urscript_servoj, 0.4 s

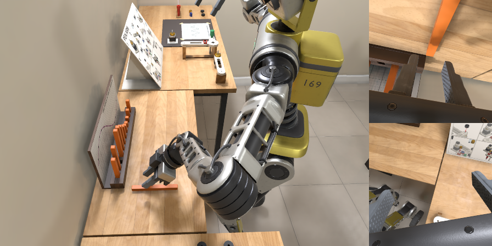R joints 43 63 10 128 -75 111 -172, 335 -279 377, 41 40 -82, 71 -70 1, 110. L joints 81 82 -126 134 8 -62 -76, 357 349 56, 61 21 -77, -32 95 0, 34. Torso joints 437. Base. Camera 101 781 769, 21 -69 -69, -96 -29 0
servoj([0.7453, 1.1001, 0.1810, 2.2391, -1.3174, 1.9359, -2.9993]) # right
rq_move(0) # right
servoj([1.4075, 1.4344, -2.2059, 2.3437, 0.1354, -1.0906, -1.3244]) # left
rq_move(176) # left
set_torso([0.437])
set_base([0.000, 0.000, 0.0000])

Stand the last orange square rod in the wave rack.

servoj([0.7442, 1.0994, 0.1820, 2.2399, -1.3175, 1.9358, -2.9993]) # right
servoj([1.3985, 1.4278, -2.2083, 2.3307, 0.1248, -1.0822, -1.3107]) # left
set_base([0.000, 0.000, -0.0003])
